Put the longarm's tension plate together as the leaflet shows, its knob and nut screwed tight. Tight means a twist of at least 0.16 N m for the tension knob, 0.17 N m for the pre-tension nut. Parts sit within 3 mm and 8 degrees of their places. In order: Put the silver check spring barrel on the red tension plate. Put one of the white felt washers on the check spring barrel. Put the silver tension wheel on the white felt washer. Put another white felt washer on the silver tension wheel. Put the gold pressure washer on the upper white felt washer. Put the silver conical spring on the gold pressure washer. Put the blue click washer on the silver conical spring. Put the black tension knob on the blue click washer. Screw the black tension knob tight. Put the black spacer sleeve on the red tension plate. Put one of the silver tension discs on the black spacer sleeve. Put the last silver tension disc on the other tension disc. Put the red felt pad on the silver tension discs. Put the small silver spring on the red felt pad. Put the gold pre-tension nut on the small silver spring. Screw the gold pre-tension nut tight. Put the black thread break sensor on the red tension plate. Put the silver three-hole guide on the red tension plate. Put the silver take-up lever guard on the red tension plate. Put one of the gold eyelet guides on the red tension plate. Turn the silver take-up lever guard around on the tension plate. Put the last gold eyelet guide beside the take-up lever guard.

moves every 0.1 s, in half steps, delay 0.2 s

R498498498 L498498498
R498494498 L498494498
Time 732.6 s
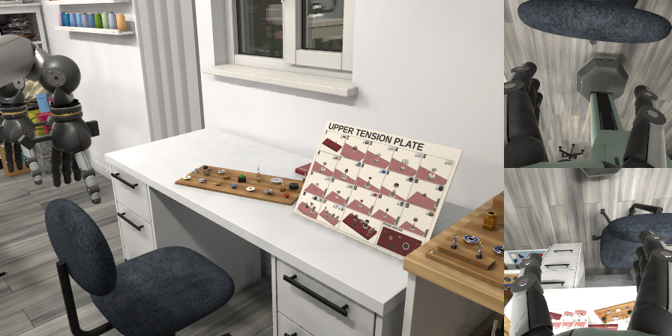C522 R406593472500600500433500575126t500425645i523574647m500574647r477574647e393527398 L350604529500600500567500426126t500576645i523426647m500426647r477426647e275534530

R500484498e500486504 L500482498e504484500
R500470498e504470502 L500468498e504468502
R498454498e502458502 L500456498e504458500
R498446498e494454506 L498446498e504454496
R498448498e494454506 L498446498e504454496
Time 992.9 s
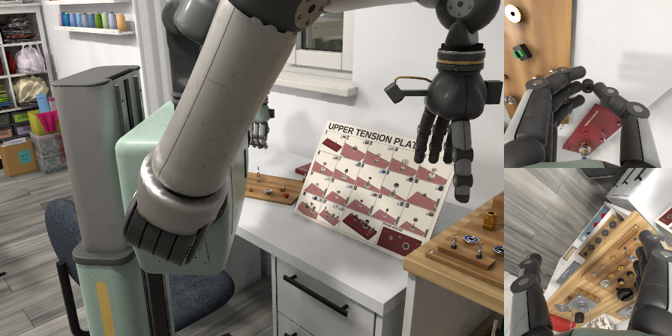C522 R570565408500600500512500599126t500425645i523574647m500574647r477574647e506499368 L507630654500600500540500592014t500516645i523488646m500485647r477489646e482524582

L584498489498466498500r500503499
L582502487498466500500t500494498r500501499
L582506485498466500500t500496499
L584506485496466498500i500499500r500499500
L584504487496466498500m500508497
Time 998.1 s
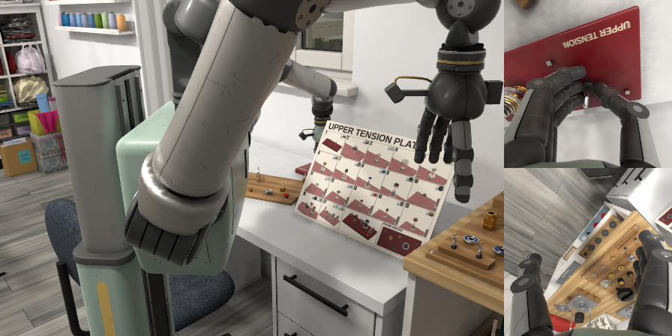C522 R570565408500600500512500599126t500425645i523574647m500574647r477574647e506499368 L561650646502600494467506594014t500516645i523488646m500485647r477489646e515550588

Lt500498499m500502499
Lt500501500m500501500r500499500
Li500499500m500499500
Lt500501500r500498500
Lt500502500i500498500m500499500r500498500
Li500498500m500499500r500498500
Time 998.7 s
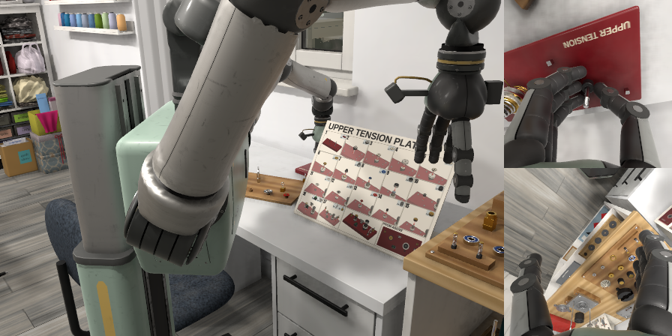C522 R570565408500600500512500599126t500425645i523574647m500574647r477574647e506499368 L561650646502600494467506594015t500516645i523489646m500484647r477489646e515550588

Lt500506500i500494500m500495500r500494500
Lt500510500i500490500m500493499r500490500
Lt500512500i500490500r500490500
Lt500511500r500493501
Lt500508500
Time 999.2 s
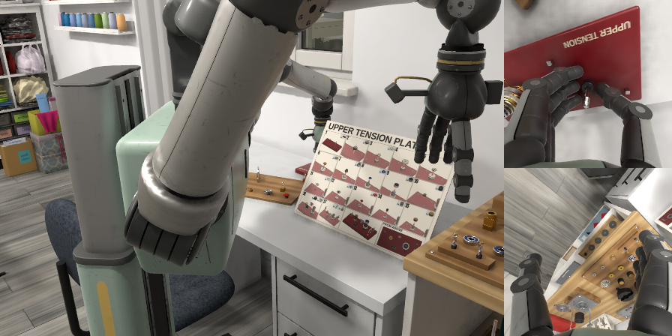C522 R570565408500600500512500599126t500425645i523574647m500574647r477574647e506499368 L561650646502600494467506594024t500521645i523483646m500480647r477483646e515550588

Lt500506500
Lt500503500
hold
Lt500500501
Lt500499501
Lt500498501
L498494498
L498488498502500500500t500497500
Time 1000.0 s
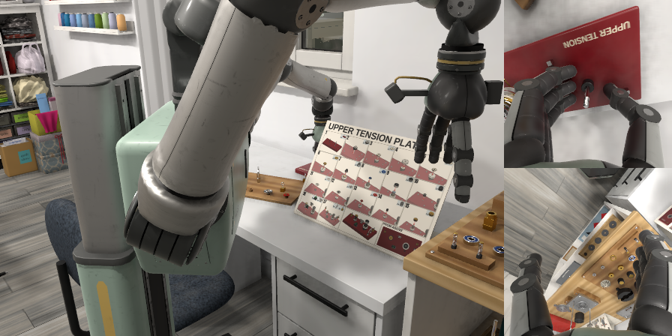C522 R570565408500600500512500599126t500425645i523574647m500574647r477574647e506499368 L561649646502600494467506594037t500530645i523476646m500476646r477477647e515550588

L498478498504502500500t500497500
L496466496504504502500t500497500
L494454494504506502500
L492448494506506502500
L484450495506510502500
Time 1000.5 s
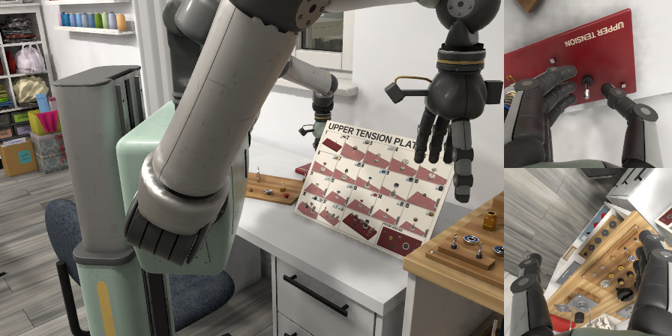C522 R570565408500600500512500599126t500425645i523574647m500574647r477574647e506499368 L560644646501600497468504595033t500527645i523476646m500476646r477477647e514547587

L468458497504518502500
L456468498502524500500
L450476496500524500500
L452482496500522500500
L458484497500518502500
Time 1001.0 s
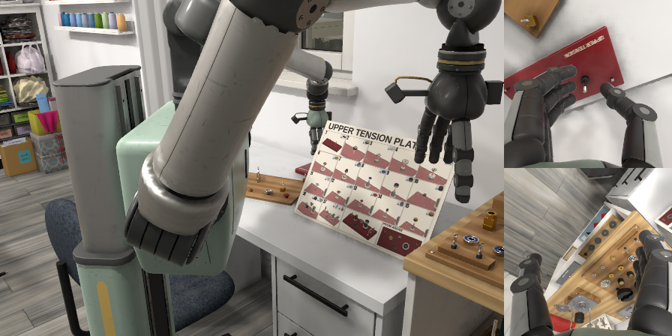C522 R570565408500600500512500599126t500425645i523574647m500574647r477574647e506499368 L553634646500600500483500599032t500526645i523476646m500476646r477477647e507537585

L470488497500512502500
L480492497500508500500
L488494498500506500500
hold
L496498498
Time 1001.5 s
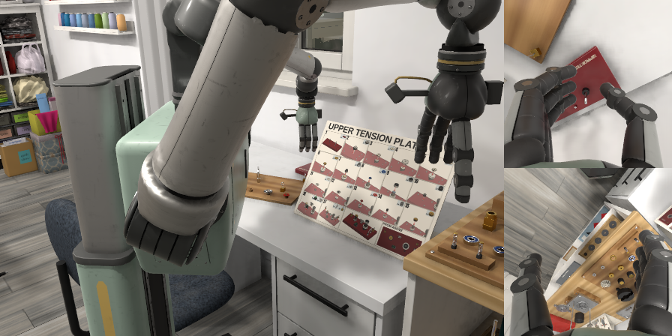C522 R570565408500600500512500599126t500425645i523574647m500574647r477574647e506499368 L545631645500600500496500600032t500526645i523476646m500476646r477477647e500531585

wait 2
Lt500502501i500496502m500497501r500495501
Lt500514504i500481504m500486504r500482503
Lt500528504i500453500m500468504r500456500
Lt500540501i500440490m500458500r500435487
Lt500537497i500448483m500465496r500442480
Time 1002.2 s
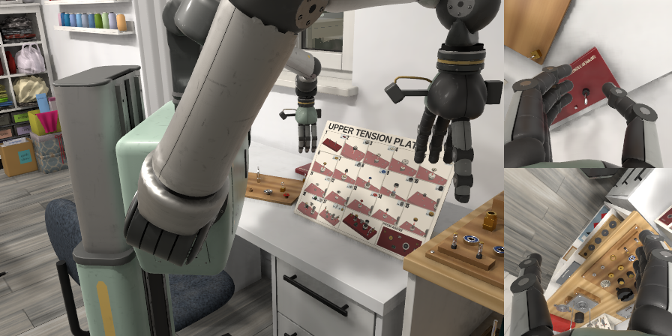C522 R570565408500600500512500599126t500425645i523574647m500574647r477574647e506499368 L545631645500600500497500600048t500533648i523464650m500467649r477465649e500531584

Li500466482
Lt500514496r500485489
Li500491493r500494495
Lt500504498
L494498496t500499499m500503500
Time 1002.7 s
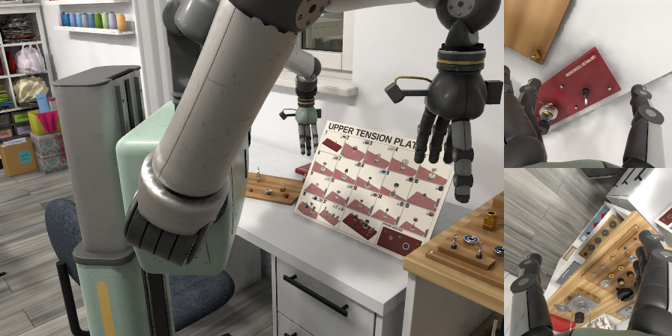C522 R570565408500600500512500599126t500425645i523574647m500574647r477574647e506499368 L545631645500600500497500600126t500573646i523401632m500427647r477399631e500531584

L486498494500504500500t500494499m500506500
L474498493500506500500t500491500m500509500
L464498491500510500500t500490499m500510499
L450500490500514500500t500491499m500510499
L437500486500518500500t500492500m500510500
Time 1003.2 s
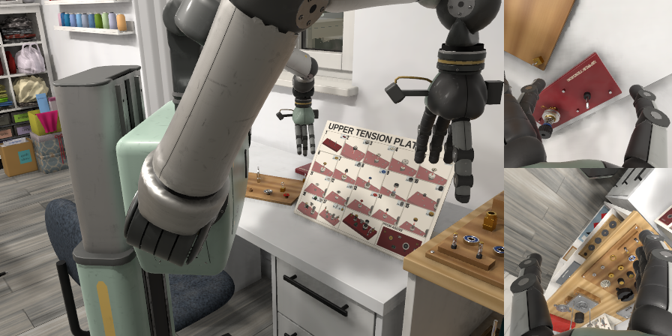C522 R570565408500600500512500599126t500425645i523574647m500574647r477574647e506499368 L541631644500600500500500600115t500567646i523398630m500435647r477397629e497530584

L425502481500520500500t500493500m500510500
L411504479500524500500t500494500m500511500
L403504479500526500500t500493500m500511498
L399504479500528500500t500493499m500511493
L399504477500528500500t500492500m500511489
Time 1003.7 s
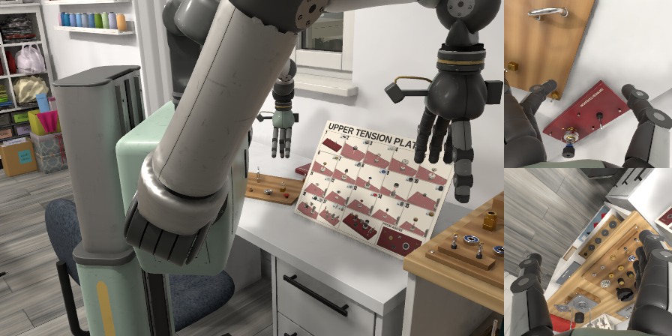C522 R570565408500600500512500599126t500425645i523574647m500574647r477574647e506499368 L522633641500600500520500598087t500556645i523398630m500451646r477397629e484524582

L397502478498528500500t500491499m500511487
L395502478498528500500t500491496m500510491
L397502480500528500500t500491492m500504495
L397502480500528500500t500491489m500503498
L399502477500526500500t500491487
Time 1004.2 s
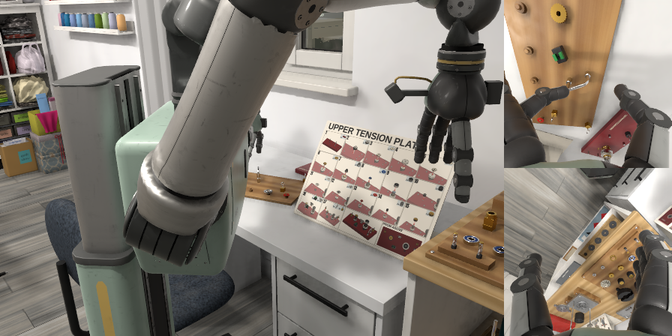C522 R570565408500600500512500599126t500425645i523574647m500574647r477574647e506499368 L494634635500600500545500589057t500544643i523398630m500470632r477397629e470516575

L399504475500526500500t500491491
L401506477500528500500t500496500i500501501m500504499r500501501
L401510477500528500500t500505504i500499500m500501500r500500501
L407518481500526500500t500502499
L417528485500524500500t500497497
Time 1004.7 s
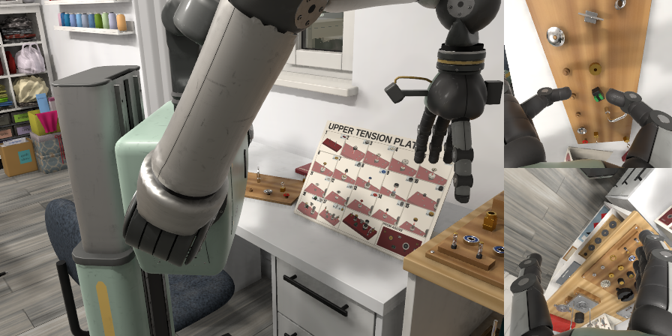C522 R570565408500600500512500599126t500425645i523574647m500574647r477574647e506499368 L467636630500600500567500574042t500532631i523398630m500473630r477398629e461512569

L436538490500520502500t500499499m500501500e503518518
L458544495500514502500t500498500i500501501m500504499r500501501e515522528
L480544499t500499499i500499499m500499500r500499499e509524526
L492536498t500500499m500500499
L498526496t500498498i500501501m500502499r500501501
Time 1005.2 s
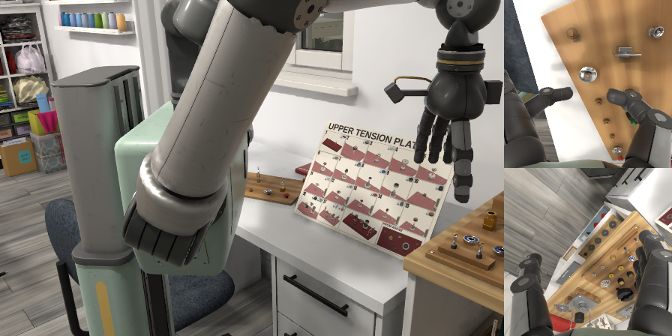C522 R570565408500600500512500599126t500425645i523574647m500574647r477574647e506499368 L450646627500600500579500561041t500533630i523399630m500474630r477399631e459516571

L498514496t500499500i500499499m500498501r500498498
Lt500498500i500498498
L500500498
Lm500499500
hold
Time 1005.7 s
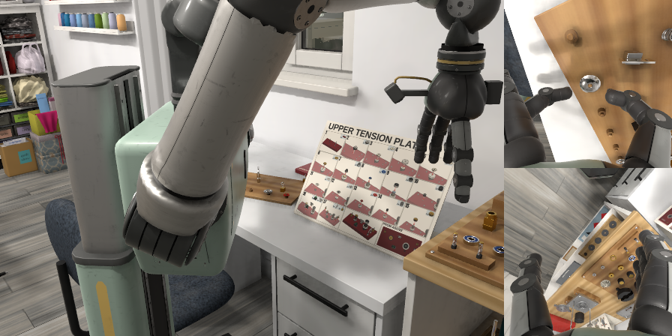C522 R570565408500600500512500599126t500425645i523574647m500574647r477574647e506500368 L449651627500600500579500561041t500531629i523399631m500472631r477399631e458520574

hold
L496502500
L496506502
L498512502
L498516502
L498514500
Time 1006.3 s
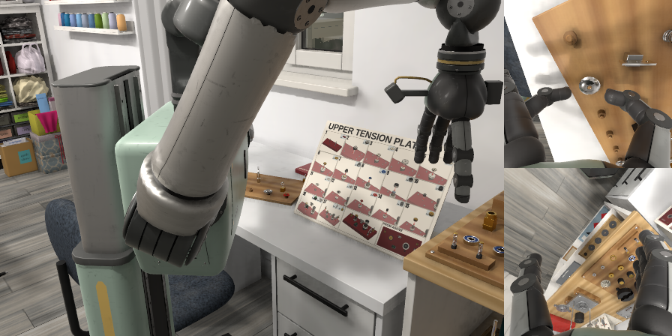C522 R570565408500600500512500599126t500425645i523574647m500574647r477574647e506500368 L449652627500600500579500561041t500530629i523399631m500472631r477399631e459520575

L498508500
hold
L498500498
hold
L498498498
Lt500498500i500498498m500502500r500498498
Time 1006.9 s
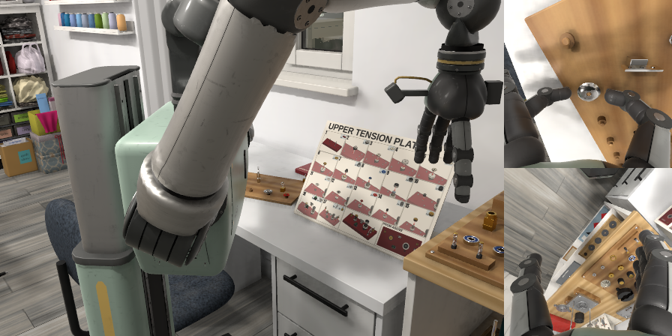C522 R570565408500600500512500599126t500425645i523574647m500574647r477574647e506500368 L449655628500600500579500561041t500530629i523399631m500472631r477399631e458523577

Lt500494500m500505500
Lt500491500m500508500
Lt500489500m500510500
Lt500500499i500498498m500502499r500498498
Lm500501500
Lm500502500
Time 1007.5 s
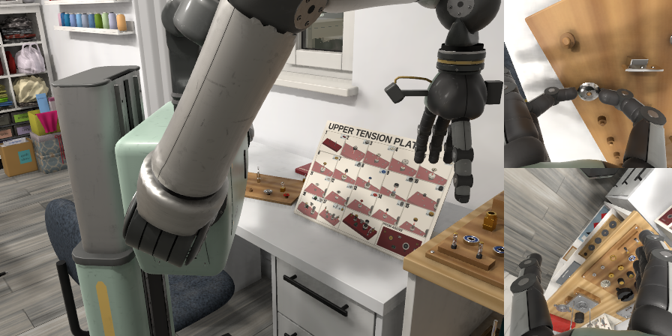C522 R570565408500600500512500599126t500425645i523574647m500574647r477574647e506500368 L449655628500600500579500561024t500522630i523400631m500480631r477400631e458522577

Lt500501500m500502500
Lt500497499i500499499m500506498r500499499
Lt500496500i500497497m500502500r500497497
Lt500494500m500500501
Lt500498500m500502500
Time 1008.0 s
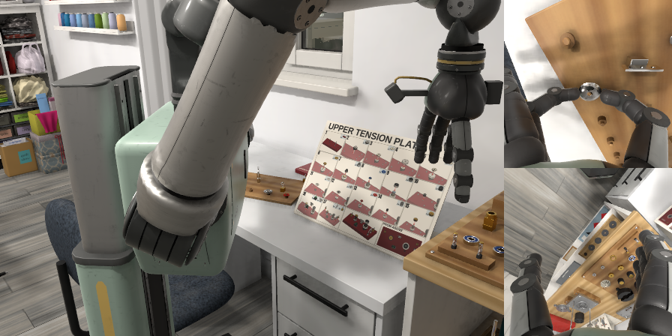C522 R570565408500600500512500599126t500425645i523574647m500574647r477574647e506500368 L449655627500600500579500561024t500524629i523401633m500483630r477401633e458522577

Lt500497499i500499499m500506497r500499499
Lt500497498i500502502r500502502
Li500504503r500504503
Li500504503r500504503
Li500504503r500504503
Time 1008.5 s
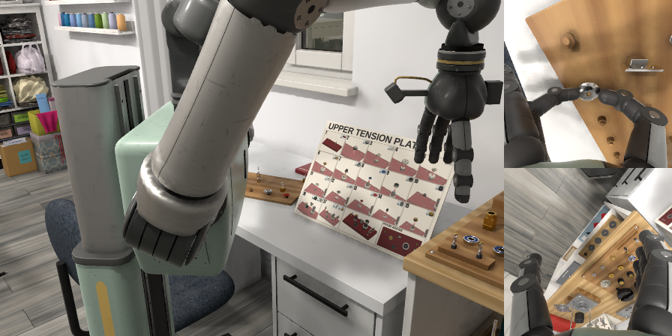C522 R570565408500600500512500599126t500425645i523574647m500574647r477574647e506500368 L449655628500600500579500561022t500522629i523403634m500483630r477403634e458522577

Li500505503r500505503
hold
Li500503502m500505498r500504502
Li500505503r500505503
Lr500506503
hold
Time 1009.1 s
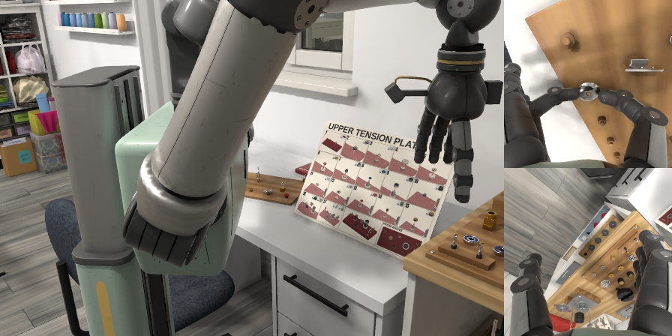C522 R570565408500600500512500599126t500425645i523574647m500574647r477574647e506500368 L449655628500600500579500561022t500522629i523411639m500483630r477411639e458522577

hold
Li500502501r500502501
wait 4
L498500500i500502501
hold
hold
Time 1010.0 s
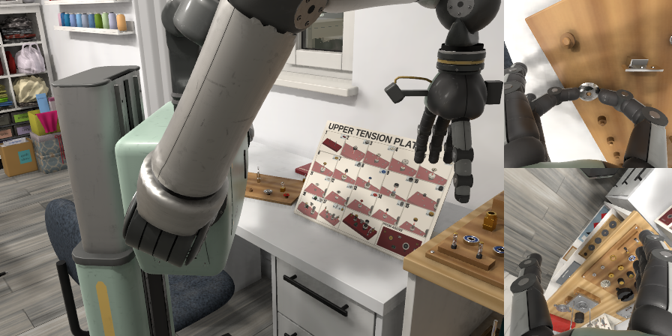C522 R570565408500600500512500599126t500425645i523574647m500574647r477574647e506500368 L449655628500600500579500561022t500522629i523416642m500483630r477418643e458522577

L500498498
L500496500
L498492500
L498490500
L500488498
L500490498
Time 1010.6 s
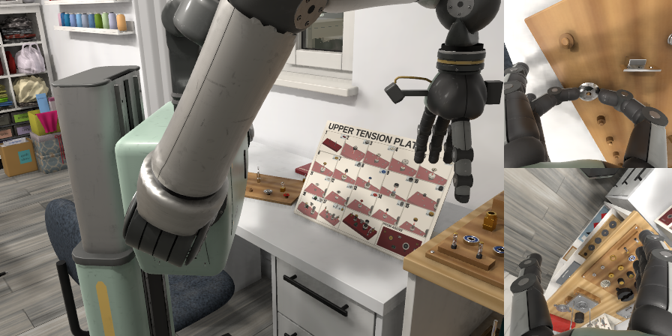C522 R570565408500600500512500599126t500425645i523574647m500574647r477574647e506500368 L449654628500600500579500561022t500522629i523418643m500483630r477418643e458522576

L498492498
L498494498
hold
hold
hold
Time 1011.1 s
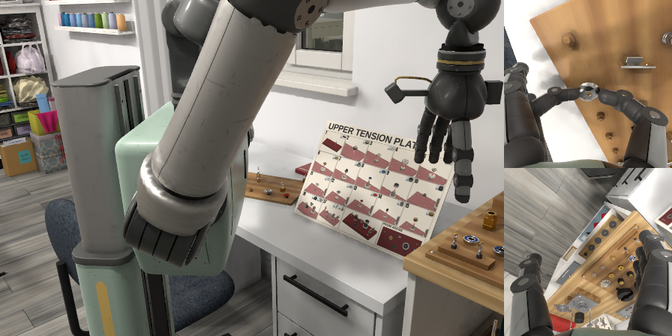C522 R570565408500600500512500599126t500425645i523574647m500574647r477574647e506500368 L449652628500600500579500561022t500522629i523418643m500483630r477418643e459521575

L500490500
L500480500
L502468498500498500500
L506462498
L518460501500496498500
L534460505500494498500
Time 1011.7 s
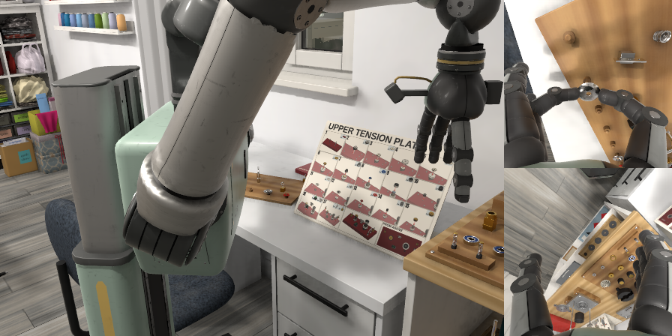C522 R570565408500600500512500599126t500425645i523574647m500574647r477574647e506500368 L450647628500600500579500562022t500522629i523418643m500483630r477418643e459518574

L558468510500492500500
L581476513500490500500
L589480515500490500500
L588480513500490500500
L586482513500490500500
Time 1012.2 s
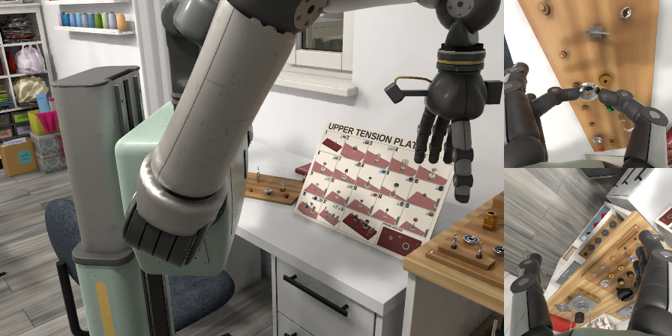C522 R570565408500600500512500599126t500425645i523574647m500574647r477574647e506500368 L466639630500600500574500567022t500522629i523418643m500483630r477418643e464513571

L586482513500490498500
L586482513500490498500
L584482511500490500500
L586482511500490500500
L588484511500490498500
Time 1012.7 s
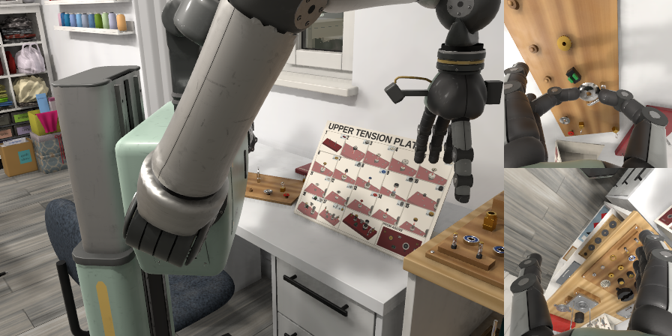C522 R570565408500600500512500599126t500425645i523574647m500574647r477574647e506499368 L490635634500600500567500574022t500522629i523418643m500483630r477418643e473513572

L586490511500490498500
L586494513502490500500
L586498513500490500500
L586500513500490500500
L587504515502490498500
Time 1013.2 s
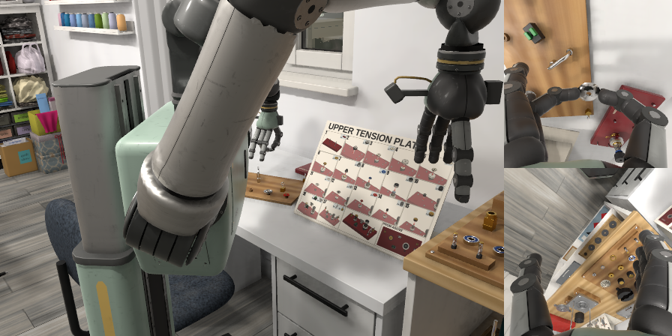C522 R570565408500600500512500599126t500425645i523574647m500574647r477574647e506499368 L514632638500600500560500580022t500522629i523418643m500483630r477418643e483516576

L583506517502490498500
L583504517500490500500
L585502515500492500500
L586500513500492500500
L586502513500490498500t500497499m500505498
